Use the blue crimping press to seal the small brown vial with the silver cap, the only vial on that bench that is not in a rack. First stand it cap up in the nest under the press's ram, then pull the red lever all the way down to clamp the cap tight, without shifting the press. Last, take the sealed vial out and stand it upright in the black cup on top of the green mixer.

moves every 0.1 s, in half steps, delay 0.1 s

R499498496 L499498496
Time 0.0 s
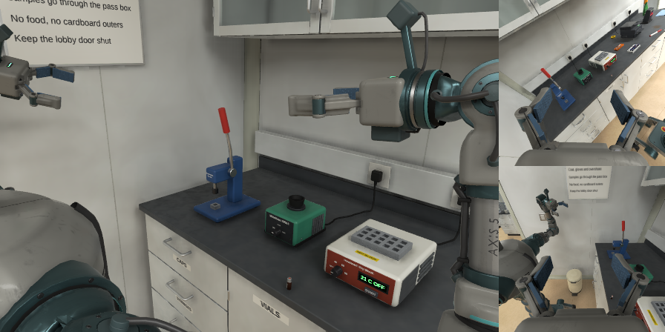C518 R521517373429511569570497572096e553586311 L401524446593527523510543410096e330583452

B500499496
B501495484
B503491469
B504486456
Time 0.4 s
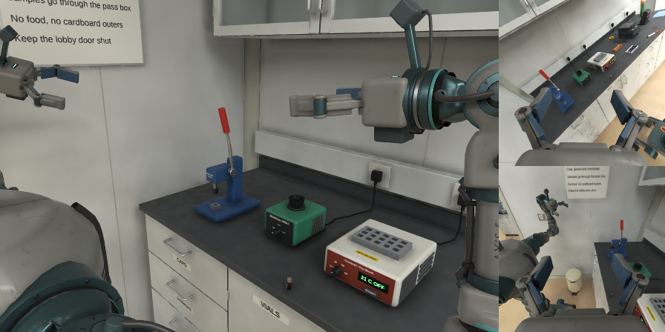C518 R523517368433512573573497568096e553587304 L406524446594527518506542410096e338583455

L510494491 B504483444
B504480436
B505479431
B505479430
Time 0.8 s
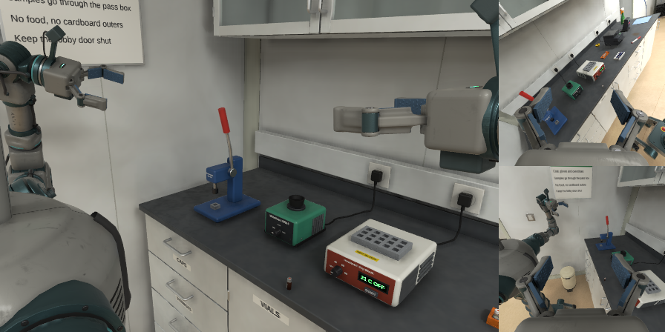C518 R534517346445511583583497555096e552587283 L431524442596528503491543410096e359582462

B504481433
B504483440
B504486450
B503489463
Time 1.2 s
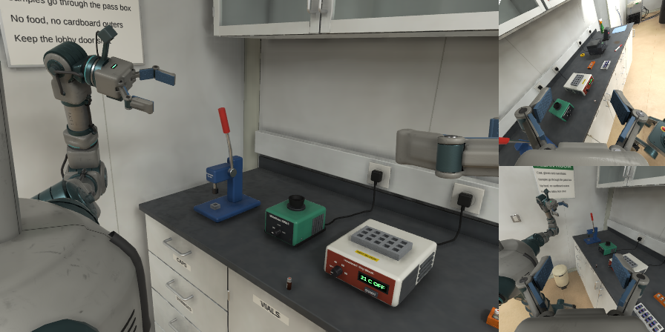C518 R540517318462511592592497538096e545587253 L458524433595528484473543414096e393583467

B501493477
hold
hold
hold
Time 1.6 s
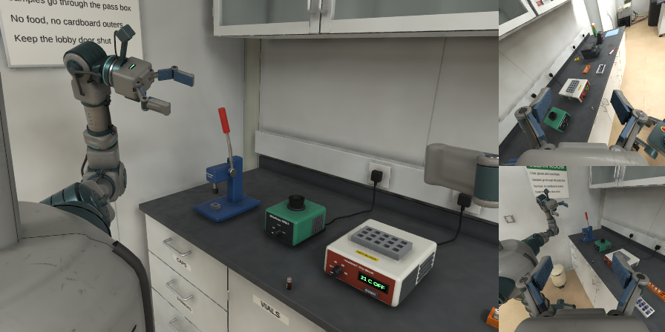C518 R541518310468511594594497533096e541586242 L466524429594528479468543415096e406583467

hold
hold
hold
L516506506498500501460
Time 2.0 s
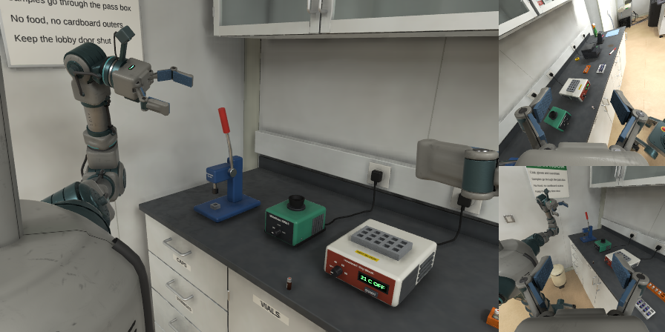C518 R541517311468511594594497533096e541586242 L465524431594527479468543415096e405583467

L536516519498498501460
L555528532496496501460
L567538539494496502460
L574546542492496500473
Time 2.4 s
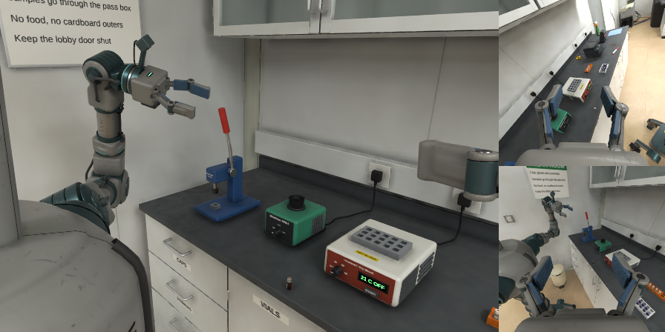C518 R541517311468511594594497533096e541586242 L475529436594528480469540414056e407587467

L576550543492496500500
L576554543492494502500
L576558541492494502500
L572564536492494500500
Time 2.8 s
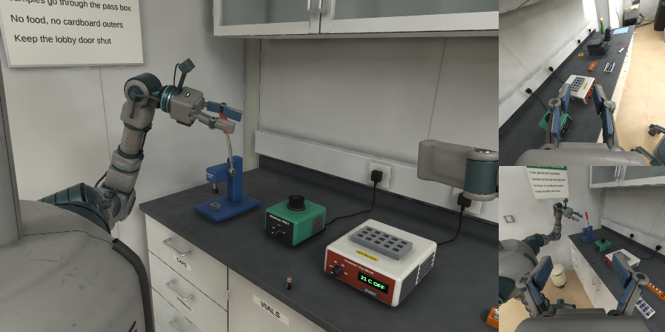C518 R541517311468511594594497533096e541586242 L492541446594528481471534410040e410597465

L569570533492494500500
L564576528490494501500
L559580525490492503500
L553586518490492503500
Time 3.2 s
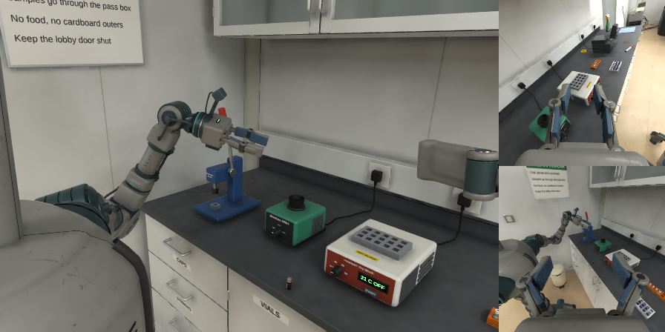C518 R541517311468511594594497533096e541586242 L508558453594528482474527407040e413607461

L546592510488492501500
L538596502488492501500
L528600494490494503500
L517602487490494503500
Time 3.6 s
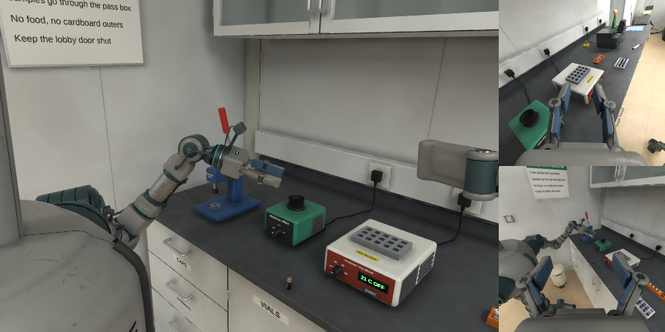C518 R541517311468511594594497533096e541586242 L518579455595528484479518404040e413620454

L509602479488494503500
L499600473488494503500
L491600467490494503500
L485598463490494503500
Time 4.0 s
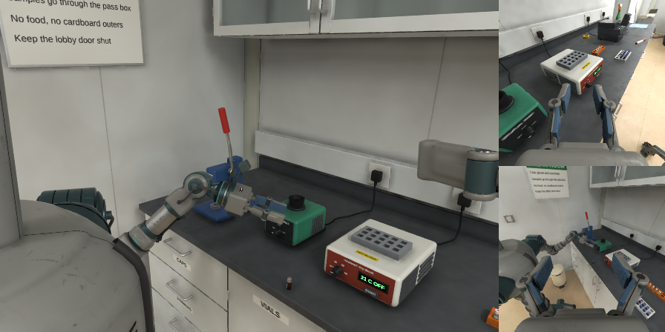C518 R541517311468511594594497533096e541586242 L519602451595528486483510402040e408633441

L479594460490494503500
L474586458492496502500
L474576459492496502500
L479556469494498502500
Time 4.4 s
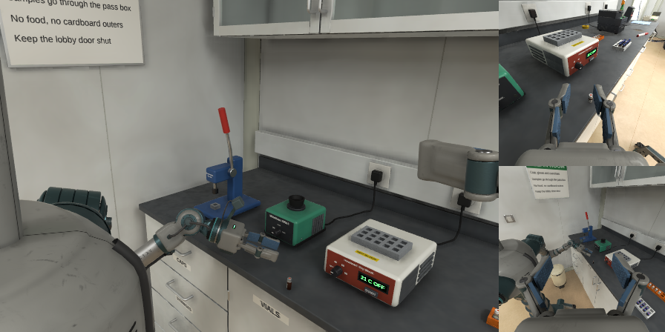C518 R541517311468511594594497533096e541586242 L514623442595529488487503401040e399642423

L484536480496498501500
L490520488
L494508493
L495502497
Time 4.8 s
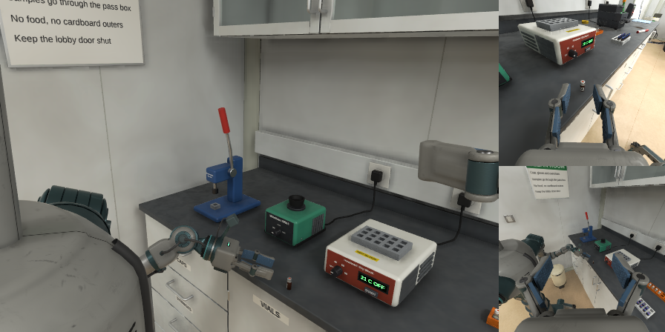C518 R541517311468511594594497533096e541586242 L512630438595529489488500401040e393645414

hold
L498498501
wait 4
L498496501
L498494501
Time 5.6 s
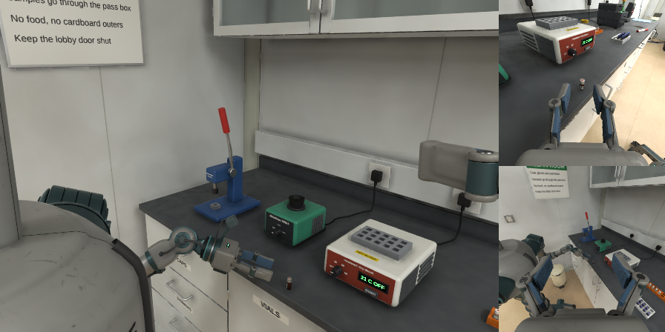C518 R541517311468511594594497533096e541586242 L511631438595529489488500401040e393645414

hold
hold
hold
L513506496
L529516494
